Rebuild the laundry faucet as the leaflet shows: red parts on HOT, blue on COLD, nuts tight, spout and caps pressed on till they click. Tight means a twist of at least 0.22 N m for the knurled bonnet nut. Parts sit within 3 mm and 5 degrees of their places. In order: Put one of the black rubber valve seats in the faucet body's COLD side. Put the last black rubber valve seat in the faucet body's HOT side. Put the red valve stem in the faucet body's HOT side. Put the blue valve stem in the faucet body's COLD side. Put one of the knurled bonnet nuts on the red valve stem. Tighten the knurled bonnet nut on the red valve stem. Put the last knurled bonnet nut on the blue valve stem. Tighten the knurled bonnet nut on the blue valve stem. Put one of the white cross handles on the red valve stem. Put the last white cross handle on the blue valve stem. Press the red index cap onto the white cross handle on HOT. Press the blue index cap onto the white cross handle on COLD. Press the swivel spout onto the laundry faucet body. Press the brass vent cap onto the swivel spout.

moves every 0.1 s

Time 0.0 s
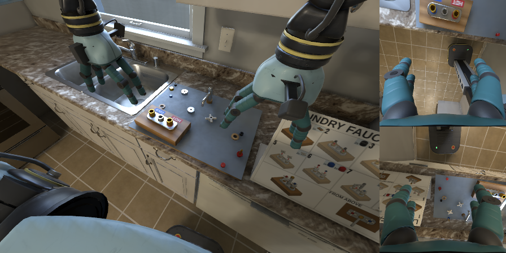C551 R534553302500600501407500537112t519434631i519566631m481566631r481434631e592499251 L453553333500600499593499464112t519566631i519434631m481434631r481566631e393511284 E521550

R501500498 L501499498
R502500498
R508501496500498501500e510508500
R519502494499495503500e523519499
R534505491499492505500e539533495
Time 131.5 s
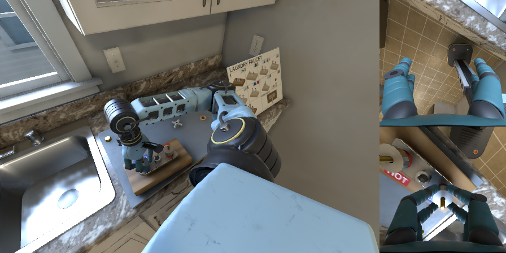C547 R457612318499600500466500406011t520487630i519514630m481515630r481485630e524568354 L397553197501600500545499589112t519566631i519434631m481434631r481566631e440512133 E437547

hold
hold
R501502500500505500500
hold
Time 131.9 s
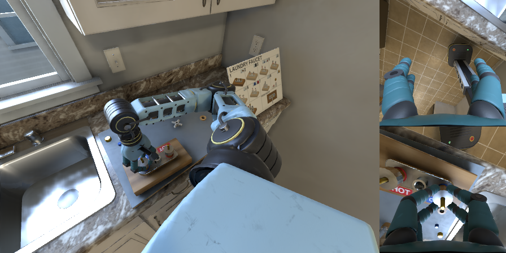C547 R457612318499600500443500418011t520487630i519514630m481515630r481485630e524569354 L397553197501600500545499589112t519566631i519434631m481434631r481566631e439512133 E437547

hold
hold
R501500500500496500500t499509497i501485494m501485494r501515494
R501499500500490500500t500503499i500495498m500495498r500505498
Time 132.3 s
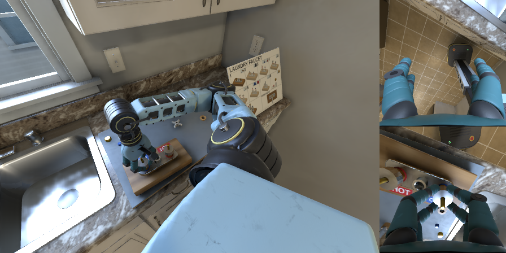C547 R457612318499600500444500417012t520486630i519515630m481515630r481485630e524569354 L397553197501600500545499589112t519566631i519434631m481434631r481566631e440512133 E437547

R501498500500472500500t500499500i500501500m500501500r500499500
R500498500500453500500t500497500i500503500m500503500r500497500
R500499500500439500500t500495500i500504500m500505500r500496500
R501499500500432500500t499489500i500510500m500510500r500490500
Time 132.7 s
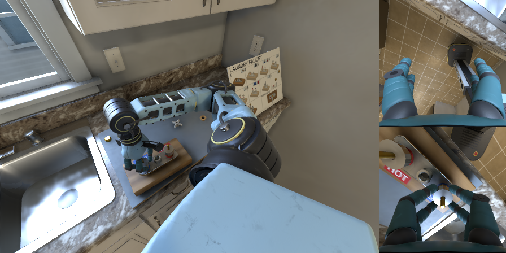C547 R457612317499600500489500401022t520482630i519520630m481519630r481481630e524568354 L397553197501600500545499589112t519566631i519434631m481434631r481566631e440512133 E437547

R501500500500430500500t499488500i500510500m500511500
R501500500500429500500t499492501i500507501m500507501r500494501
R501500500500429500500t499498501i500502501m500502501
R501500500500428500500e501494502
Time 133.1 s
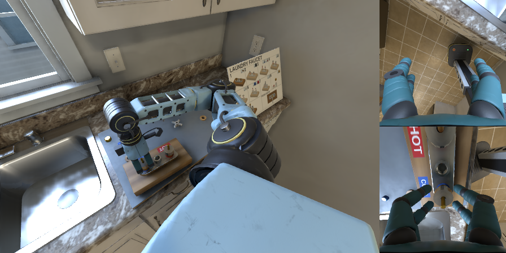C547 R458612317500600499562500421039t518473631i519527631m481527631r481473631e524567354 L397553197501600500545499589112t519566631i519434631m481434631r481566631e440512133 E437547

R502500499500428500500t500501500i500499500m500499500
R501499499500428500500
R501499499500429500500
R501500500500429501500
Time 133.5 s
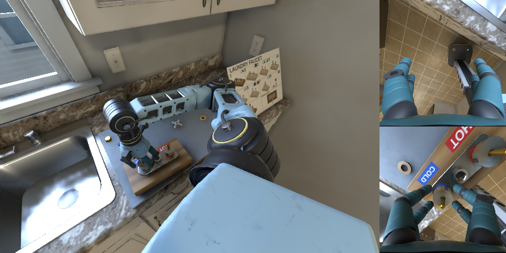C547 R459612317501600499599499487037t519473631i519527631m481527631r481473631e524566355 L397553197501600500545499589112t519566631i519434631m481434631r481566631e440512133 E437547

R501500500500429501500
R501500500500429501500
R501500500500429500500
R501500500500428500500
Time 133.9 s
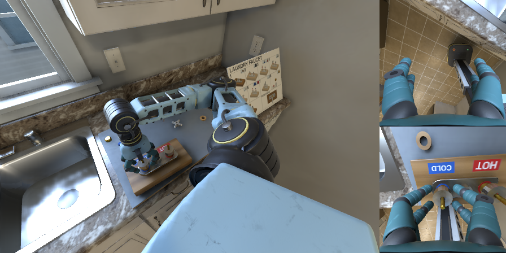C547 R459612317501600499580500560037t519473631i519527631m481526631r481473631e524565355 L397553197501600500545499589112t519566631i519434631m481434631r481566631e440512133 E437547

R501500500500428500500
R501500499500428500500
R501500499500429500500
R501500499500429500500
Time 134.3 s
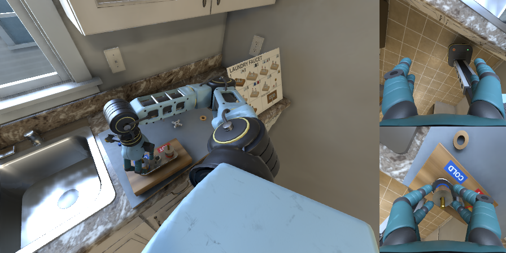C547 R459613318501600500515499599037t519473631i519527631m481526631r481473631e524565355 L397553197501600500545499589112t519566631i519434631m481434631r481566631e440512133 E437547

R501500500500429500500
R501500500500429500500
R501499500499429500500
R501499500499429500500
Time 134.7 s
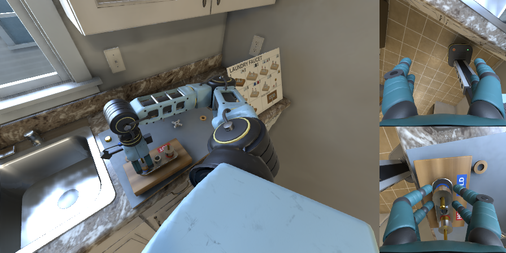C547 R459613319501600501442500581037t519473631i519527631m481526631r481473631e524564355 L397553197501600500545499589112t519566631i519434631m481434631r481566631e440512133 E437547

R501499500500428500500
R501500500500428500500t500504500i500496500m500497500r500504500
R501500500500428500500t500504499i500493498m500493498r500507498
R501500500500432500500t500503500i500497500m500497500r500503500
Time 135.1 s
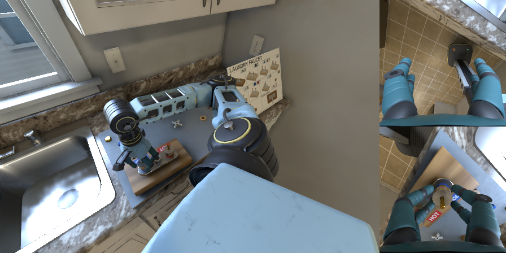C547 R458613319500600501401500517030t519477630i519523630m481523630r481477631e524564355 L397553197501600500545499589112t519566631i519434631m481434631r481566631e440512133 E437547

R501499500500450500500t500505499i500492498m500492498r500508498
Rt500499501i500501501m500501501r500499501
Rt500499501
Rt500504501i500497501m500497501r500503501
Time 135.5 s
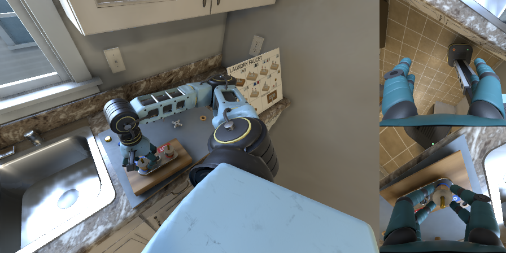C547 R457612319500600501401500483028t519477631i519521631m481521631r481479631e524563355 L397553197501600500545499589112t519566631i519434631m481434631r481566631e440512133 E437547

R501500499t500505500
Rt500506500i500495500m500495500r500505500
Rt500501500i500495500m500495500r500505500
R501500500500503500500t500502499i500498499m500499499r500502499
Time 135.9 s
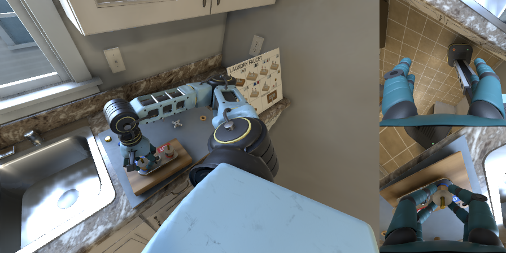C547 R457612319500600501402500483020t519482632i519517632m481517631r481483632e524563356 L397553197501600500545499589112t519566631i519434631m481434631r481566631e440512133 E437547

R501500500500522500500t500507497i500490496m500491496r500510496e500497501
R501500500500543500500t500512495i500484493m500485493r500516493
R501499500500560500500m500485494
R501499500500568500500i500484494r500515494
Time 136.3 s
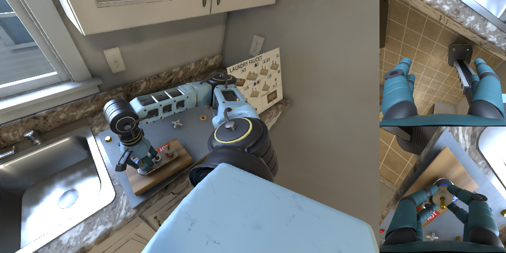C547 R458613319500600501404500527015t519484630i519516630m481514630r481485630e524563356 L397553197501600500545499589112t519566631i519434631m481434631r481566631e440512133 E437547

R501498500500571501500t500511496i500482493m500484494r500517493
R501498500500572501500t500512495i500480491m500482492r500519491
R501499500500573500500t499513495i500479491m500481492r500520491
R501499500500573500500t499513495i500480491
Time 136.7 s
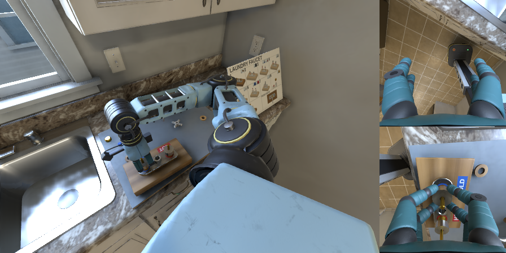C547 R459613319501600500450500587014t519484630i519515630m481513630r481485630e525563355 L397553197501600500545499589112t519566631i519434631m481434631r481566631e440512133 E437547

R501499500500573500500m500482492
R501498500500573500500
R501499500500573500500
R500499500501573500500
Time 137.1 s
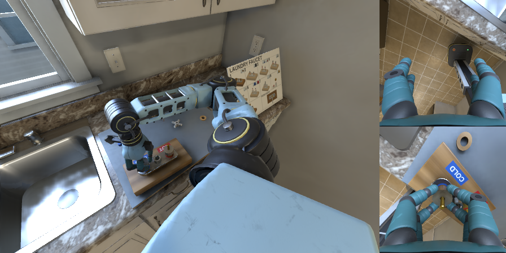C547 R459613318501600500517500599014t519484630i519515630m481514630r481485630e525564355 L397553197501600500545499589112t519566631i519434631m481434631r481566631e440512133 E437547

R500499500501573500500
R500498500501572500500
R500498500500572500500
R500498501500573501500e500499500
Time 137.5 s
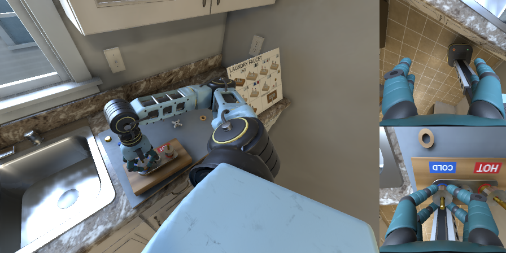C547 R459613317501600499582500558014t519485630i519515630m481514630r481485630e524566355 L397553197501600500545499589112t519566631i519434631m481434631r481566631e439512133 E437547

R500498501500573501500
R500499501501573500500
R500499501500573500500
R500499501500573500500
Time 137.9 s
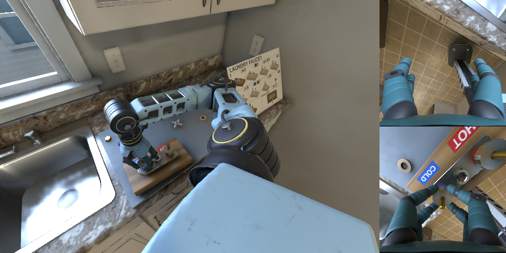C547 R459613317500600499596500473014t519485630i519515630m481514630r481486630e524566355 L397553197501600500545499589112t519566631i519434631m481434631r481566631e440512133 E437547

R501498501500573500500
R501498501500573500500
R501498501501573500500
R501498501501572500500
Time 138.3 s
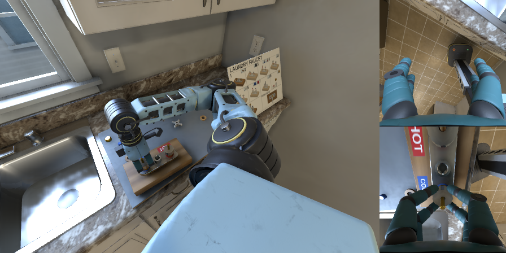C547 R458613317499600499548500412014t519485630i519515630m481514630r481486630e525567355 L397553197501600500545499589112t519566631i519434631m481434631r481566631e440512133 E437547

R501498501500572500500
R501498501500573500500
R501499501500573500500
R501499500500569500500
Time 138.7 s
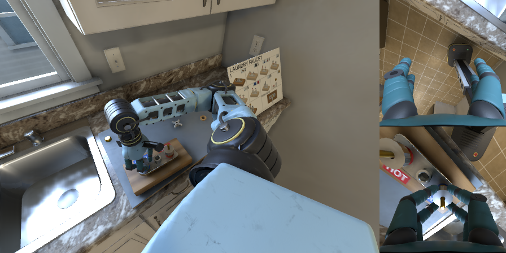C547 R457613318499600500472500404014t519485630i519515631m481514630r481486630e525568354 L397553197501600500545499589112t519566631i519434631m481434631r481566631e440512133 E437547

R501499500500551500500
hold
R501498500500513500500
Rt499510497i500482492m500484493r500517493
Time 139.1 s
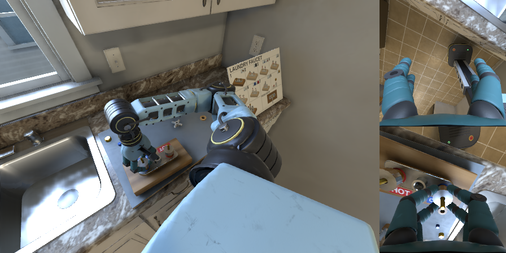C547 R457613318499600500441500419014t519485630i519515631m481514630r481486630e524569354 L397553197501600500545499589112t519566631i519434631m481434631r481566631e440512133 E437547

Rt499507498i500486494m501487495r500513495
hold
Rt500506498i500489496m500490496r500510496
R501499500500496500500t500502499i500496499m500497499r500504499
R501499500500489500500t500499500i500501500m500501500r500499500
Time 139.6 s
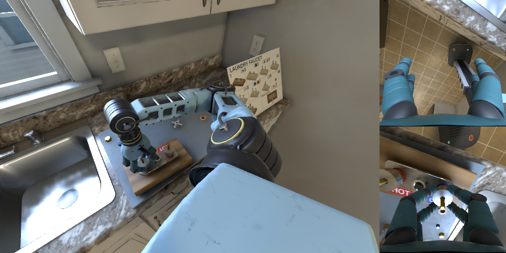C547 R457613318499600500442500418016t519484631i519516631m481515631r481485631e524569354 L397553197501600500545499589112t519566631i519434631m481434631r481566631e440512133 E437547

R502499500500472500500t500497500i500503500m500503500r500497500
R502499500500453500500t500495500i500504500m500505500r500495500e501493502
R502499500500439500500t500490500i500509500m500511500r500490500
R502500499500432500500t499491500i500509499m500512500
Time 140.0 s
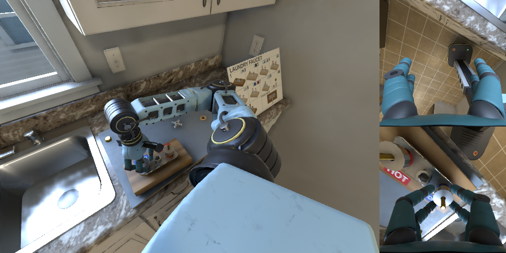C547 R457613317499600500487500401031t519476631i519523631m481523631r481477631e525568354 L397553197501600500545499589112t519566631i519434631m481434631r481566631e440512133 E437547

R501500499500430500500t500495500m500508500r500494500
R501500499500429500500i500502500m500502500r500498500
R501500500500429500500
R501500500500429500500
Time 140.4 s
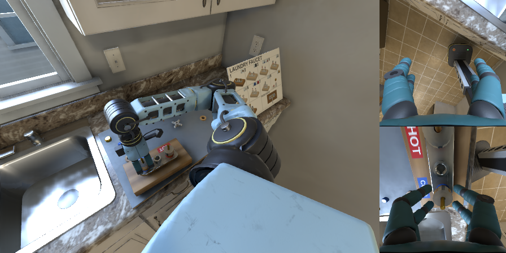C547 R458613317500600499560499420038t519473631i519527631m481527631r481474631e524567355 L397553197501600500545499589112t519566631i519434631m481434631r481566631e440512133 E437547

R501500500500429501500
R501499500500429501500
R501499499500428500500
R501499499500428500500
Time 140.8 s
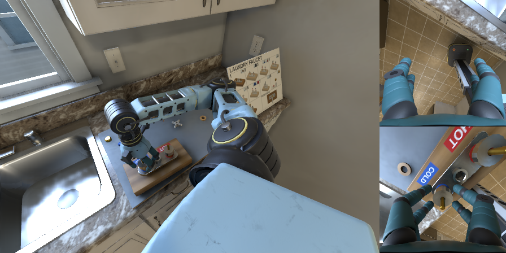C547 R459613317500600499597500475038t519473631i519527631m481527631r481474631e525566355 L397553197501600500545499589112t519566631i519434631m481434631r481566631e440512133 E437547

R501500499500428500500
R501500500500429500500
R501500500500429501500
R501499500500429501500
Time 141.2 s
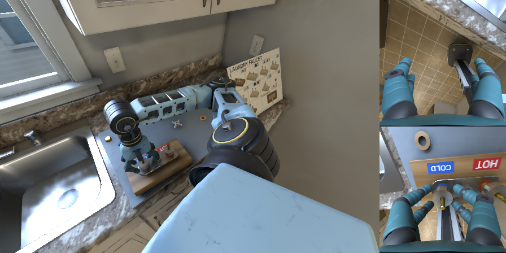C547 R459613317501600499581500558038t519473631i519527631m481527631r481474631e524565355 L397553197501600500545499589112t519566631i519434631m481434631r481566631e440512133 E437547

R501499500500429501500
R501499500500429500500
R501499500500429500500
R501499500500428500500
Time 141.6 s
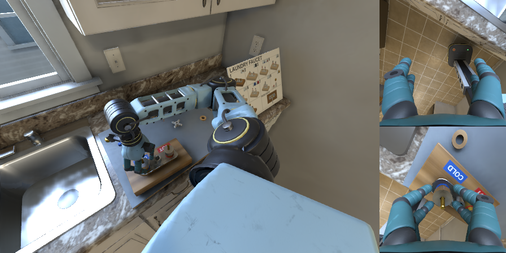C547 R459613318501600500518500598038t519473631i519527631m481527631r481474631e524565355 L397553197501600500545499589112t519566631i519434631m481434631r481566631e440512133 E437547

R501500500500428500500
R501500500500428500500
R501500500500429500500
R501499500500429500500
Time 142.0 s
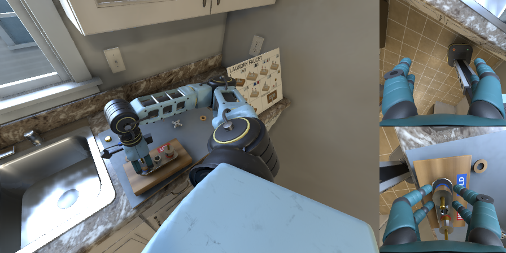C547 R459613319501600501443500582038t519473631i519527631m481527631r481474631e524564355 L397553197501600500545499589112t519566631i519434631m481434631r481566631e440512133 E437547

R501499500500429500500e499495501
R501499499500429500500t500504500i500496500m500496500r500503500
R501500499500429500500t500503500i500494499m500494499r500506499
R501500499500432500500t500503500i500497500m500497500r500503500
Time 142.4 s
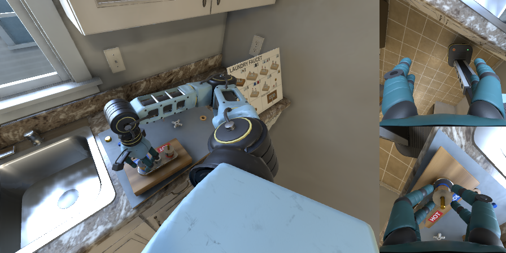C547 R458613319500600501402500520031t519476631i519523631m481523630r481477631e524563356 L397553197501600500545499589112t519566631i519434631m481434631r481566631e440512133 E437547

R501500500500450500500t500504499i500492498m500493498r500508498
R501499500500471500500t499500500i500500501m500501500r500500501
Rt500500501i500501501m500501501r500498501
Rt500504501i500497501m500497501r500503501
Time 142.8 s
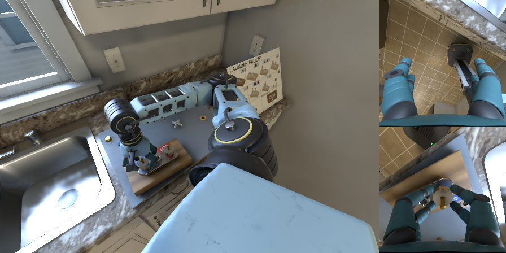C547 R457613319500600501401500486028t519477631i519521631m481522630r481479631e525562356 L397553197501600500545499589112t519566631i519434631m481434631r481566631e440512133 E437547

Rt500510500i500495500m500491501
Rt500505500i500494500m500496500r500505500
Rt499500500i500499500m500495500r500505500
R500500499500503500500t500504499i500495499m500496499r500504499
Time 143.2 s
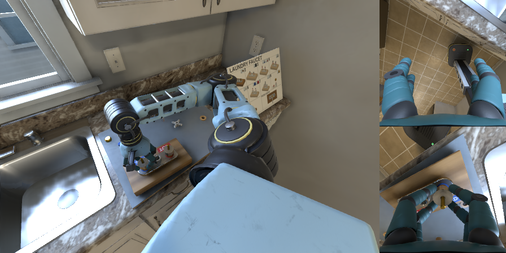C547 R457612319500600501401500485021t518481631i519519632m481517631r481483632e524562356 L397553197501600500545499589112t519566631i519434631m481434631r481566631e440512133 E437547

R500500499500522500500t500510496i500486495m500487495r500512495
R501500499500543500500t500513495i500482493m500484493r500516493
R501500500500560500500
R501499500500568500500i500484493m500485494r500515494
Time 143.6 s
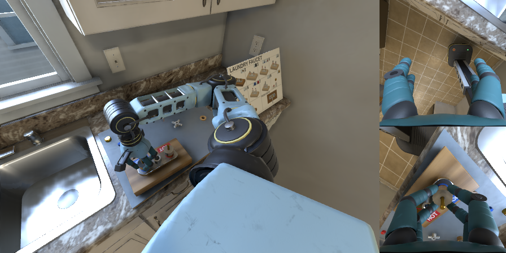C547 R458613319500600501404500529015t519485630i519516631m481514630r481485630e524563355 L397553197501600500545499589112t519566631i519434631m481434631r481566631e440512133 E437547

R501499500500571500500t500512496i500482492m500484493r500517493
R501499500500572500500t499513495i500480491m500482492r500519491
R501499499500572500500t499514494i500479490m500481491r500520490
R500499499500572500500
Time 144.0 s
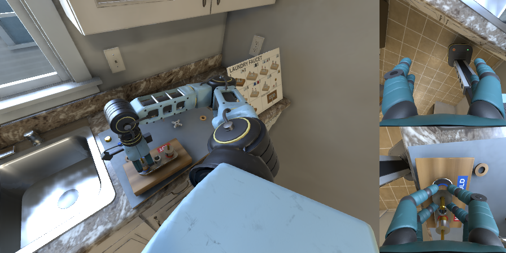C547 R459613319501600500452500588014t519485630i519516631m481513630r481485630e524564355 L397553197501600500545499589112t519566631i519434631m481434631r481566631e440512133 E437547

R500499499501572500500r500520491
R500499499501572500500e499498501
R500500500501573500500
R500500500500573501500
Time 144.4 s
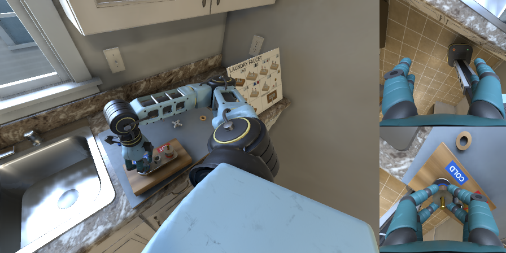C547 R459613318501600500528500596014t519485630i519516631m481513630r481486630e524564355 L397553197501600500545499589112t519566631i519434631m481434631r481566631e439512133 E437547

R500500500500573501500
R500500500500572500500
R500499500500572500500
R500499500500572500500
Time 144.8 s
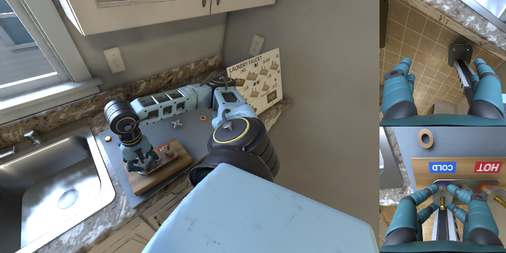C547 R459613317501600499588500548014t519485630i519516631m481513630r481486630e524565355 L397553197501600500545499589112t519566631i519434631m481434631r481566631e439512133 E437547

R500499501500573500500
R501499501500573500500
R501499501500573500500
R501499500500572500500
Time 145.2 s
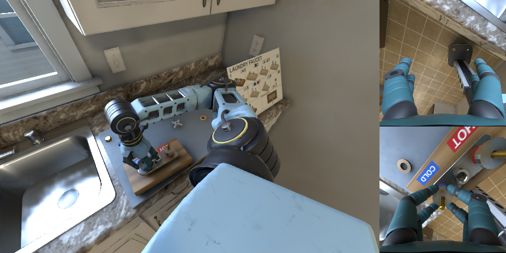C547 R459613317500600499596500472014t519485630i519516631m481513630r481486630e525566355 L397553197501600500545499589112t519566631i519434631m481434631r481566631e440512133 E437547

R501499501500572500500
R501499501500572500500
R501499501500573500500
R501499501501573500500
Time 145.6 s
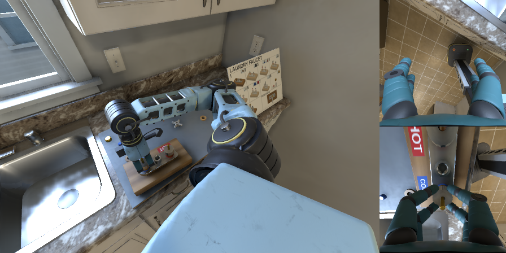C547 R458613317499600499548500412014t519486630i519516631m481513630r481486630e525567355 L397553197501600500545499589112t519566631i519434631m481434631r481566631e440512133 E437547

R501499501500573500500
R501499501500572500500
R501499501500572500500
R502499500500569500500
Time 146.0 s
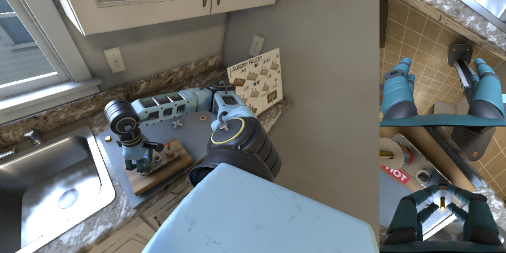C547 R457613318499600500472500404014t519486630i519516631m481513630r481486630e525568354 L397553197501600500545499589112t519566631i519434631m481434631r481566631e440512133 E437547

R502499500500551500500
R502499500500530500500
hold
Rt499508498i501485494m501488495r501512495
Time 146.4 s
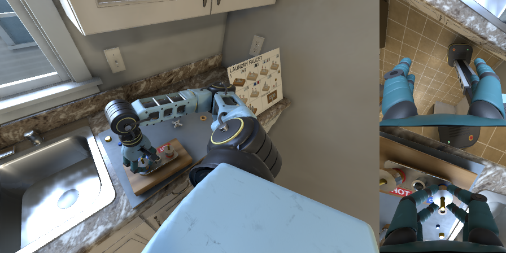C547 R457613318499600500441500419014t519485630i519516631m481513630r481486630e525569354 L397553197501600500545499589112t519566631i519434631m481434631r481566631e440512133 E437547

Rt499509497i501483493m501486494r501515494
Rt499511496i501480491m501483493r501517493
R502499500500499500500t499509496i500484493m500486494r500514494
R502499500500496500500t500503499i500494498m500495498r500505498
R501499500500489500500t500499500i500501500m500501500r500499500
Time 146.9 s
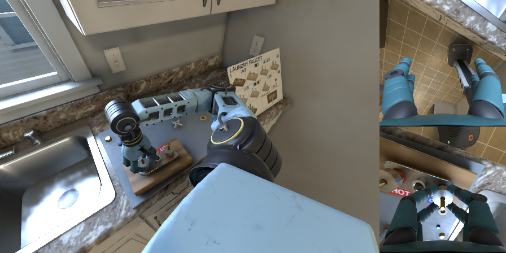C547 R457613318499600500441499419015t519485630i519517631m481514630r481485630e525569354 L397553197501600500545499589112t519566631i519434631m481434631r481566631e440512133 E437547

R501499500500472500500t500497500i500503500m500503500r500497500
R501500500500453500500t500495500i500504500m500505500r500495500
R502500500500439500500t499489500i500509500m500511500r500489500
R502500500501432500500t499488500i500510499m500513500r500489500
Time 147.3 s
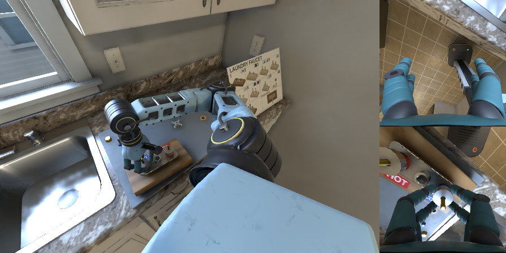C547 R457613318499600500478499402027t519479630i519522631m481520630r481480631e525568354 L397553197501600500545499589112t519566631i519434631m481434631r481566631e440512133 E437547

R501499500500430500500t499494501i500505500m500509501r500493501
R500499499500429500500m500503500r500498500
R500499499500429500500t500502500m500499500
R501500499500429501500t500501500i500499500e501493502
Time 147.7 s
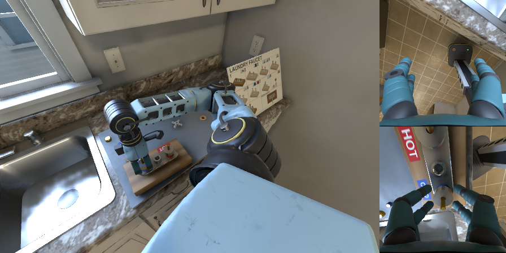C547 R457613317500600499551499414038t518473631i519527631m481528631r481473631e524568354 L397553197501600500545499589112t519566631i519434631m481434631r481566631e440512133 E437547

R501500500500429501500
R501500500500428500500
R501499500500428500500
R501499500500428500500
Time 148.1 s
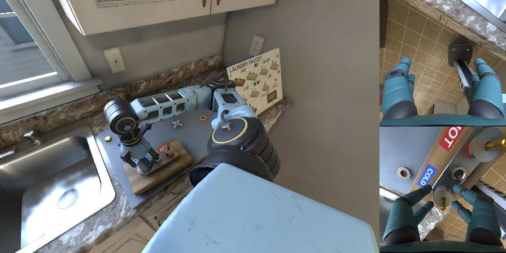C547 R458613317500600499597500475037t519473631i519527631m481527631r481473631e524566355 L397553197501600500545499589112t519566631i519434631m481434631r481566631e440512133 E437547

R501499500500429500500
R501500500500429500500
R501500500500429501500
R501500499500429501500
